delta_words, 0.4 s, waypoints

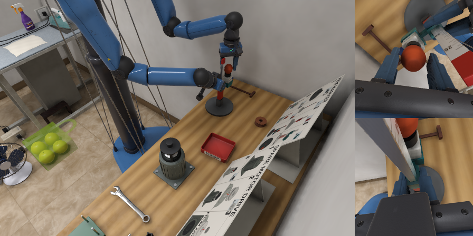R 161 709 879, 48 67 56, 76 0 -65, 21. L 199 638 925, -1 100 -2, -100 -2 -2, 49. Base. Camera 855, -6 72 69, 100 8 0

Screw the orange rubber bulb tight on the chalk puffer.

R down 1 tipaway 0 close 21 L right 0 ccw 1 close 3 B500500500
